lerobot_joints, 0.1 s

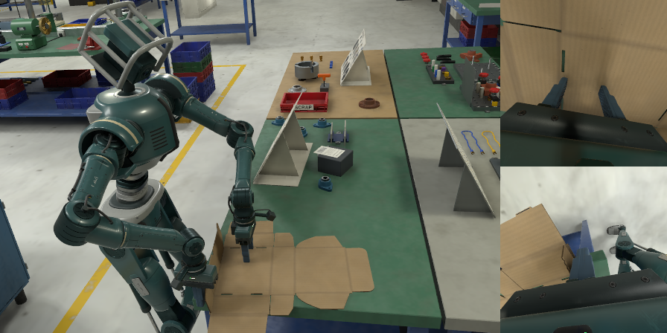R joints 67 80 -105 116 -113 59 -45, 314 -369 31, 0 0 -100, -100 3 0, 0. L joints 67 -8 -102 68 -109 74 -97, 395 -111 15, 1 0 -100, 4 -100 0, 59. Torso joints 457. Base. Camera 748 -1329 986, -23 86 -46, 97 21 -8
{"right_j1.pos": 66.9, "right_j2.pos": 79.6, "right_j3.pos": -104.5, "right_j4.pos": 116.2, "right_j5.pos": -112.6, "right_j6.pos": 59.2, "right_j7.pos": -45.1, "right_grip.pos": 0, "left_j1.pos": 67.2, "left_j2.pos": -7.7, "left_j3.pos": -101.8, "left_j4.pos": 67.9, "left_j5.pos": -108.8, "left_j6.pos": 74.2, "left_j7.pos": -96.9, "left_grip.pos": 54, "t1.pos": 457.1, "forward.pos": 0.0, "left.pos": 0.0, "turn_left.pos": 0.0}

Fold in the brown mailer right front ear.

{"right_j1.pos": 67.9, "right_j2.pos": 76.8, "right_j3.pos": -102.3, "right_j4.pos": 112.4, "right_j5.pos": -109.4, "right_j6.pos": 61.3, "right_j7.pos": -39.7, "right_grip.pos": 1, "left_j1.pos": 66.5, "left_j2.pos": -7.8, "left_j3.pos": -102.3, "left_j4.pos": 67.2, "left_j5.pos": -108.9, "left_j6.pos": 73.6, "left_j7.pos": -97.5, "left_grip.pos": 54, "t1.pos": 456.5, "forward.pos": 0.0, "left.pos": 0.1, "turn_left.pos": 0.0}
